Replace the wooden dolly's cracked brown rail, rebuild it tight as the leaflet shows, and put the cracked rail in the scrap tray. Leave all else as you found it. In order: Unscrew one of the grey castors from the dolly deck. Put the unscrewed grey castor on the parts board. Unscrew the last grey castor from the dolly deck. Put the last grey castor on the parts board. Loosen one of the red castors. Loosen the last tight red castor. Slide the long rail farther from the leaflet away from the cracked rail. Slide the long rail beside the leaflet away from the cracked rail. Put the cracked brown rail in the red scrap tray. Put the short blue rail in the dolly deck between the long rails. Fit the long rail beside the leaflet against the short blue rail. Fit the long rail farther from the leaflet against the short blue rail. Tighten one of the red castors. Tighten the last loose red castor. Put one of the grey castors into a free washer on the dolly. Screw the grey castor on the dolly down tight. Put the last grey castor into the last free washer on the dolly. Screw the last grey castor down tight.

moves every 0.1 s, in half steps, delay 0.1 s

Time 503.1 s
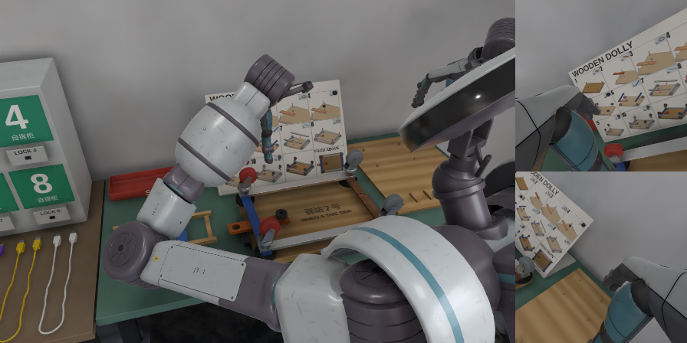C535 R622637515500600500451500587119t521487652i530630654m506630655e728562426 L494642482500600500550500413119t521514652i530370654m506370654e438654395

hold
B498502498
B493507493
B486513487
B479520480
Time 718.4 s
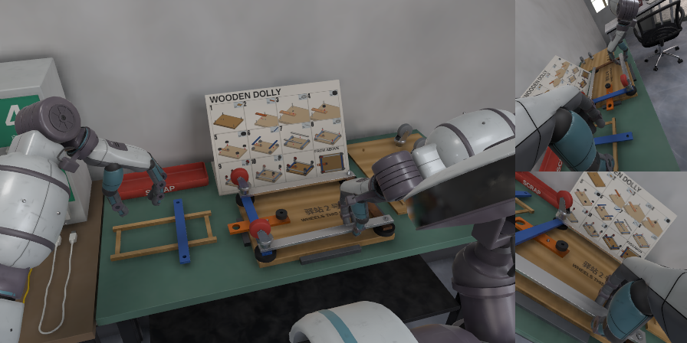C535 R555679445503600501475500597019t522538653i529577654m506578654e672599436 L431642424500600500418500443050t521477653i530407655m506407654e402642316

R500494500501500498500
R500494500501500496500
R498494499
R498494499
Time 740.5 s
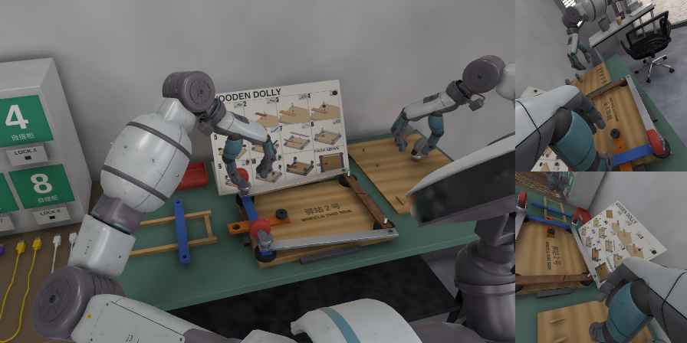C535 R605654495500600500410499543039t521528653i530587655m506587654e710610409 L493643451500600500408500461046t521475653i530409655m506409655e419650363

R582500500498476499500 L577506530500506500500
R578500499498478499500 L577506528502506501500
R549500498498486499500e512502487 L577506528501508498500
L575508530501508498500
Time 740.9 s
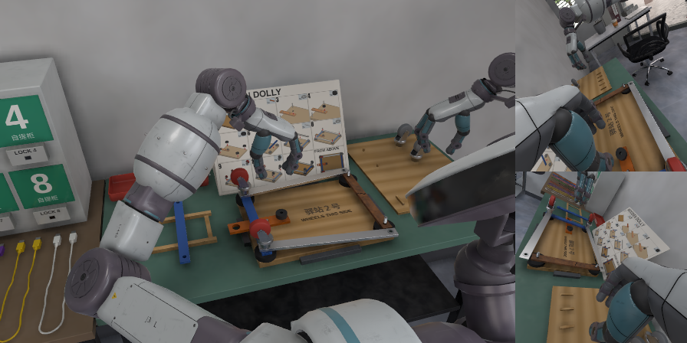C535 R622654494499600500404499527039t521528653i530587655m506587654e716614403 L511644458500600500406500466046t521475653i530409655m506409655e430652378

L573510533500506500500
R497502501501500498500 L573508533502506501500
L577510530502506501500
L578512526503506499500e543500543
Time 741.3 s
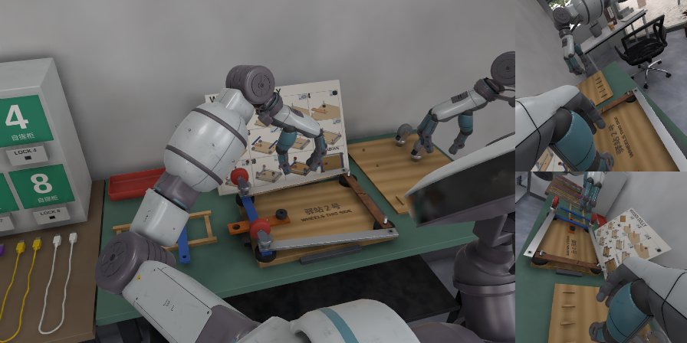C535 R622655494500600500404500527039t521528653i530587655m506587654e716613403 L524646464500600499405499470046t521475653i530409655m506409655e438652386

L578514526501504498500
L575516528500504500500
L576518526
L575520521502504501500
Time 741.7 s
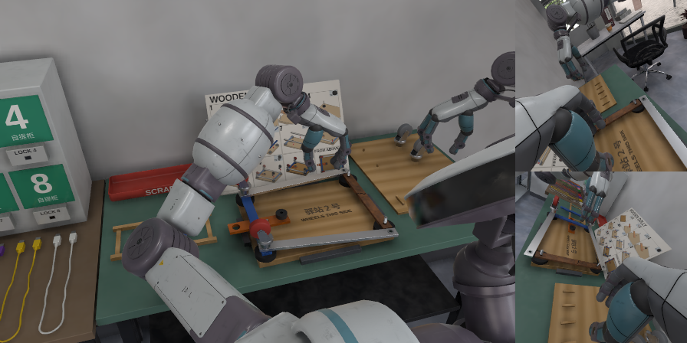C535 R622655494500600500404500527039t521528653i530587655m506587654e716614403 L542650470500600499404499474046t521475653i530409655m506409655e450652397

L574522519
L574526519
L571532520
L571536520501500498500e543510522
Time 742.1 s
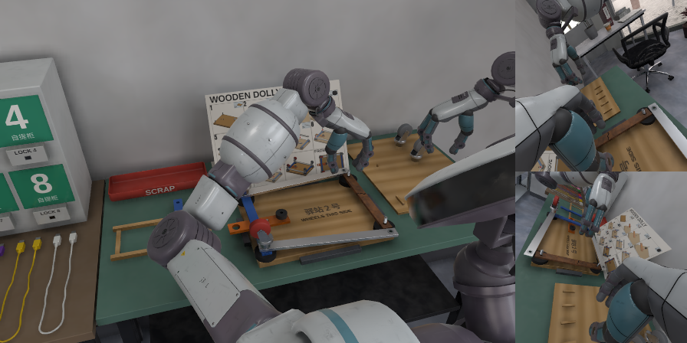C535 R622654494500600500404500527039t521528653i530587655m506587654e716614403 L557655474499600499403499475046t521475653i530409655m506409655e461654403

L567540519
L562546515
L541560509
L521566507
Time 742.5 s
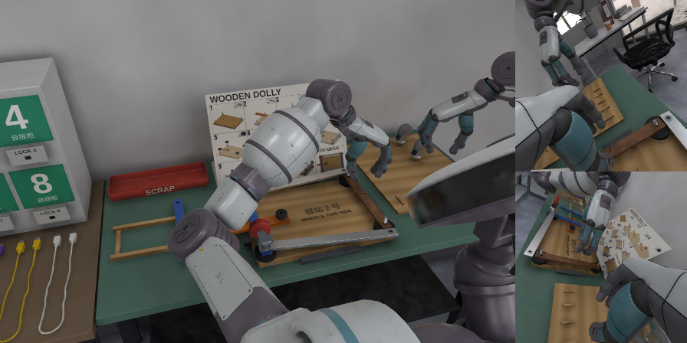C535 R622655494500600500404500527039t521528653i530587655m506587654e716614403 L568663477500600499403499475046t521475653i530409655m506409655e467656406

L506548502
hold
hold
L500500500
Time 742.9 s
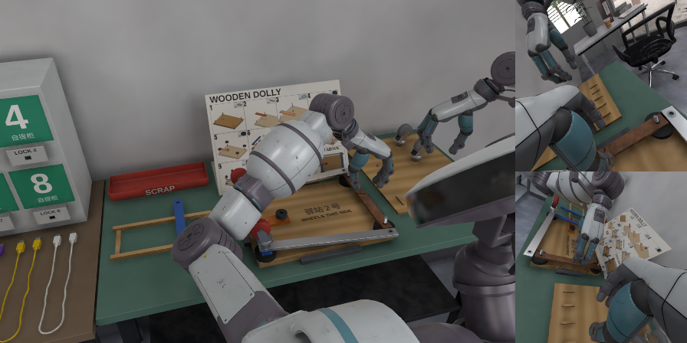C535 R622654494500600500404500527039t521528653i530587655m506587654e716614403 L570671477500600500403500475046t521475653i530409655m506409655e469661404

Le494494500
R500500500 Le481474500
Le470450501
Le466438502
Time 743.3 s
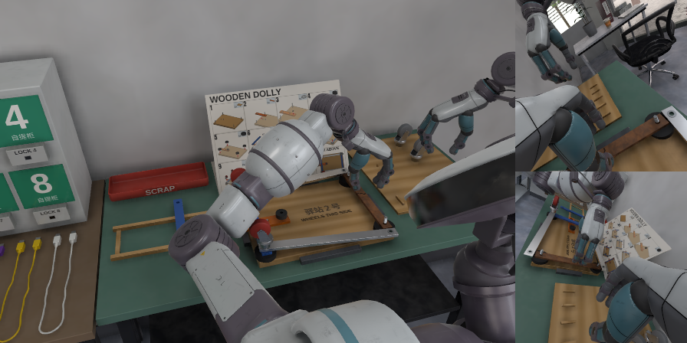C535 R622654494500600500404500527039t521528653i530587655m506587654e716614403 L570671477500600500403500475046t521475653i530409655m506409655e466656405

Le466436500
Le469436499
Le473434500
Re500496500 Le477436499
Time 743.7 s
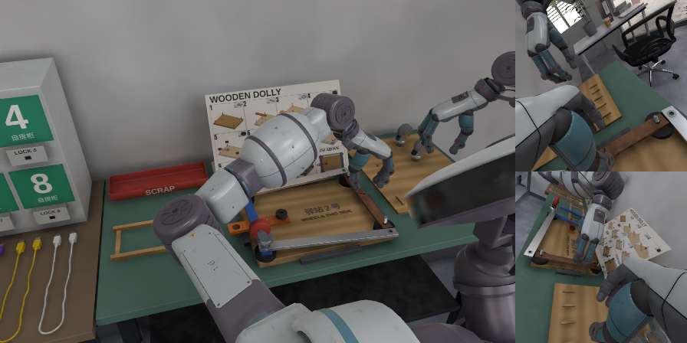C535 R622654494500600500404500527039t521528653i530587655m506587654e716614403 L570671477500600500403500475046t521475653i530409655m506409655e461646405

hold
Le494480498
hold
hold
